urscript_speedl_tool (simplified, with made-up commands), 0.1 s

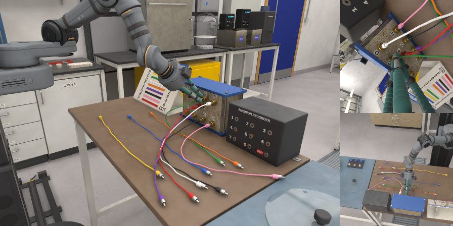R 117 322 980, 64 64 42, -54 77 -35, 15. Base. Camera 473, 0 37 93, 100 0 0

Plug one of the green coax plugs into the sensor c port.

speedl(in_tool([-0.005, 0.007, -0.009, -0.03, -0.02, -0.01]), a=5)
rq_move(198)
set_base([0.000, 0.000, 0.00])
